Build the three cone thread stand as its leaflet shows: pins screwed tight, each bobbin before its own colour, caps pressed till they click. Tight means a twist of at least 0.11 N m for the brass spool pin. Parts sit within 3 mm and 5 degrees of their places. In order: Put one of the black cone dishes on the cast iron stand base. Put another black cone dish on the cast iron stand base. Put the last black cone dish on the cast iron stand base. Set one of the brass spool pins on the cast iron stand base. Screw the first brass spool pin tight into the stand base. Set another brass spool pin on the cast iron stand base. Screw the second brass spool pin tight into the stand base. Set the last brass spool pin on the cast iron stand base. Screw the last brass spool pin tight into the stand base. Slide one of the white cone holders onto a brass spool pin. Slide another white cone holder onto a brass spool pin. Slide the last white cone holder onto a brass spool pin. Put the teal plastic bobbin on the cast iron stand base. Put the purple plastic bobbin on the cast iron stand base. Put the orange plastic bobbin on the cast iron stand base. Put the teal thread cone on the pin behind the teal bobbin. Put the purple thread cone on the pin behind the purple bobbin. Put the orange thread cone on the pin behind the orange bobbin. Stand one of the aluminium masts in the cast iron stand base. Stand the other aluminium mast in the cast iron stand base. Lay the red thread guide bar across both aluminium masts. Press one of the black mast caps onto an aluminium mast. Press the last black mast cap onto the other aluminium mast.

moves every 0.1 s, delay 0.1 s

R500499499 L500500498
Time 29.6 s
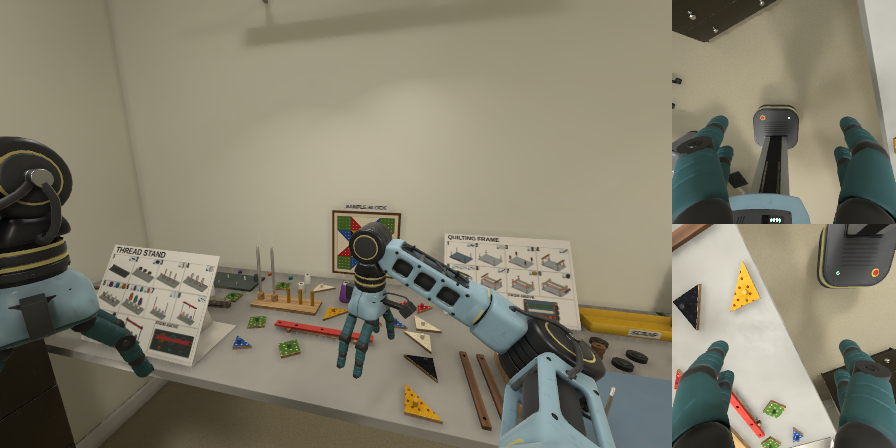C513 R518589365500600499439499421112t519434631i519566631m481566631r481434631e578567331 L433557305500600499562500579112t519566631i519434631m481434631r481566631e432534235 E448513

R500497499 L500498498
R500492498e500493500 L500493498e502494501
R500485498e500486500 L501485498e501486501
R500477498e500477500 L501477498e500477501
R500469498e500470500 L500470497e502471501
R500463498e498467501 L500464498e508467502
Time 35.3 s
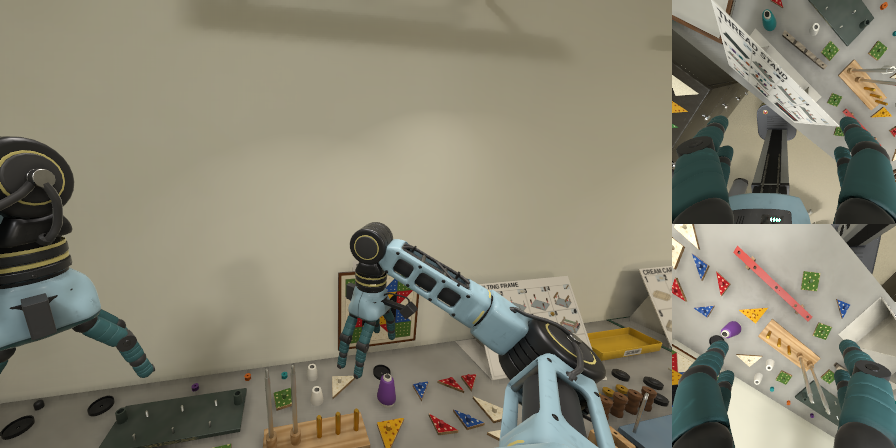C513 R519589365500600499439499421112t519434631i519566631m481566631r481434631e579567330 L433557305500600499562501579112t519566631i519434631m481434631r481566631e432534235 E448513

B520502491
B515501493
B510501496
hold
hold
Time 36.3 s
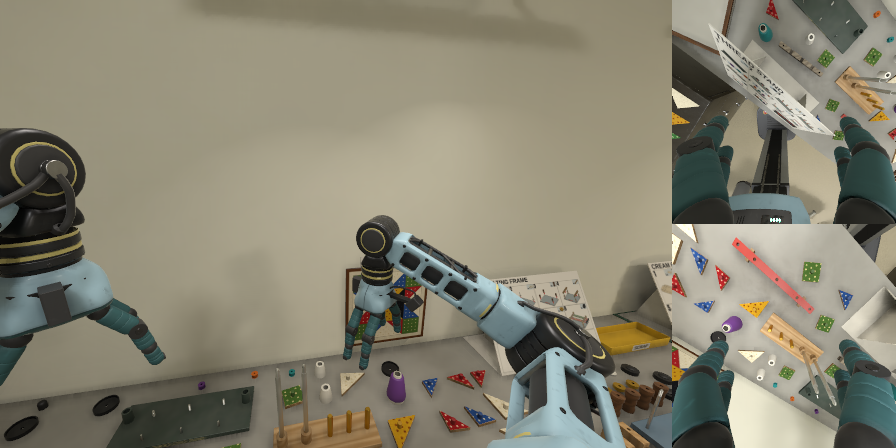C518 R530587364500600499432499426112t519434631i519566631m481566631r481434631e586565324 L439555311500600499568501573112t519566631i519434631m481434631r481566631e433532241 E453518

E617616
E624623
E613612
E584583
hold
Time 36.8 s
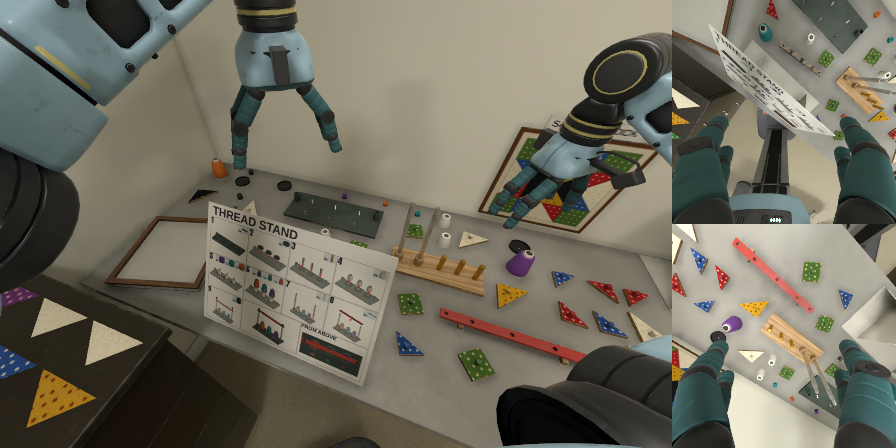C551 R599575333499600499403499475112t519434631i519566631m481566631r481434631e626553270 L495543338500600499597501525112t519566631i519434631m481434631r481566631e452520283 E486551

hold
hold
hold
hold
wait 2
B502500498
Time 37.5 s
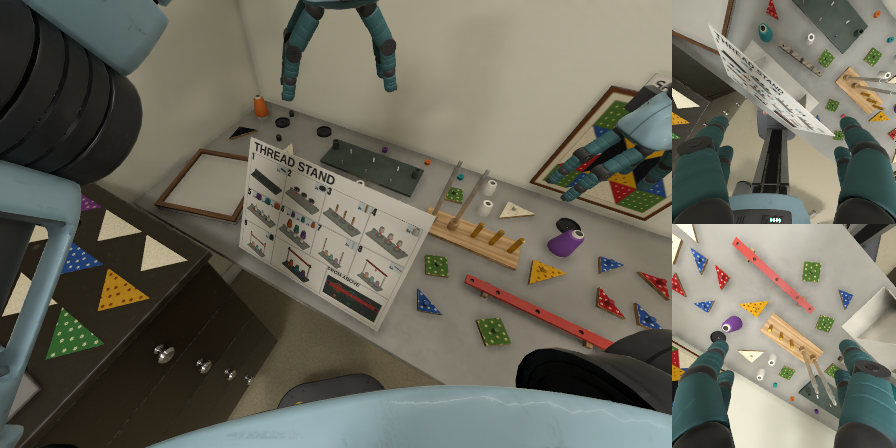C555 R607574327499600499402499482112t519434631i519566631m481566631r481434631e628552261 L503542339500600499598501518112t519566631i519434631m481434631r481566631e456519288 E491555

B507502492
B515504482
B524506472
B533507462
B540509453
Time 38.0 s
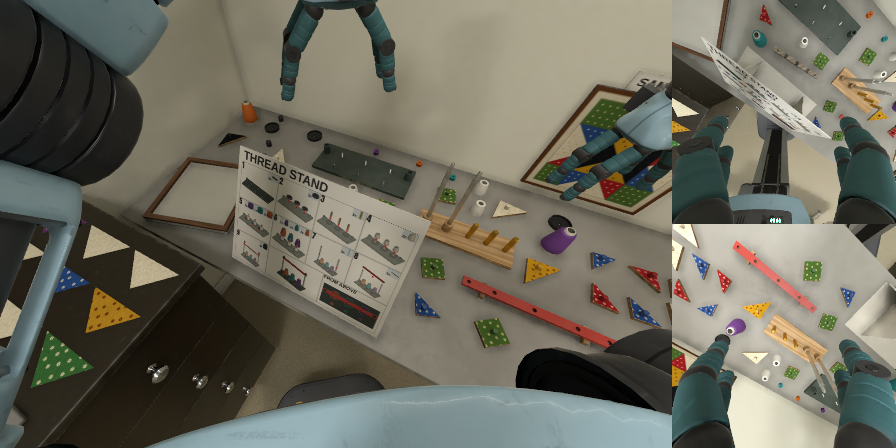C555 R607574327499600499402499482112t519434631i519566631m481566631r481434631e628552263 L502542340500600499598501518112t519566631i519434631m481434631r481566631e456519289 E491555

B546510446
B551511440
B556511435
B559512431
B560512429
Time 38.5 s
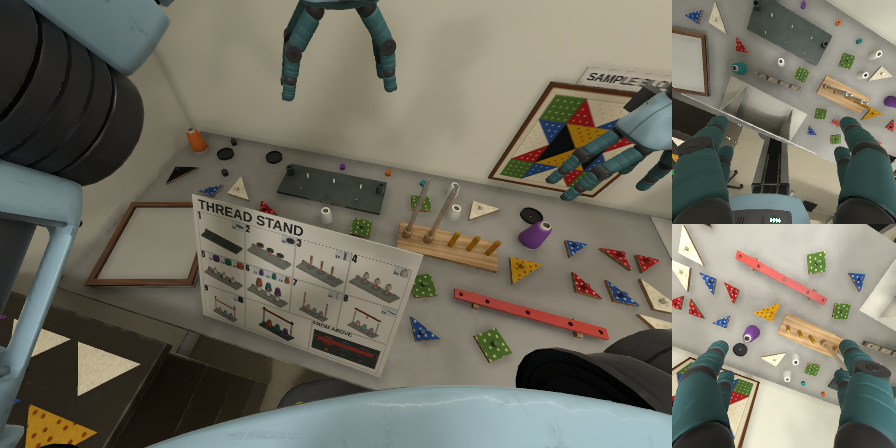C555 R607574327499600499402499482112t519434631i519566631m481566631r481434631e628552262 L503542339500600499598501518112t519566631i519434631m481434631r481566631e456519288 E491555

B560512429
B559512430
B557512433
B553511438
B548510444
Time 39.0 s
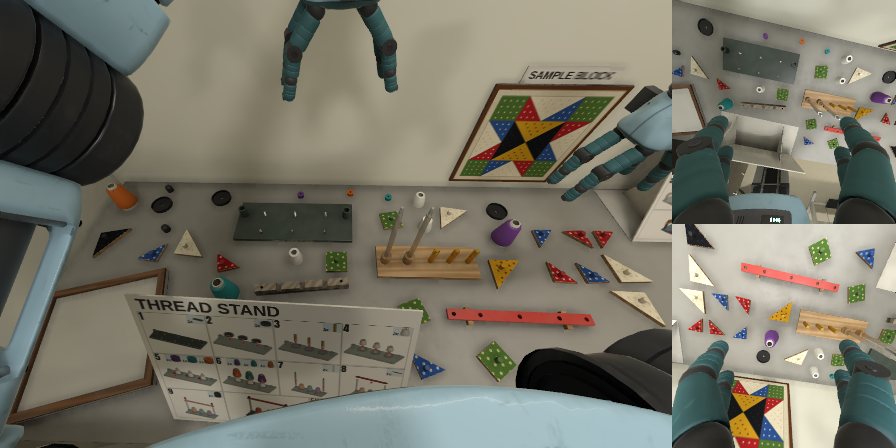C555 R607574327499600499402499482112t519434631i519566631m481566631r481434631e629552261 L503542339500600499598501518112t519566631i519434631m481434631r481566631e456519287 E491555

B541509451
B534507460
B526506469
B518504479
B509503489
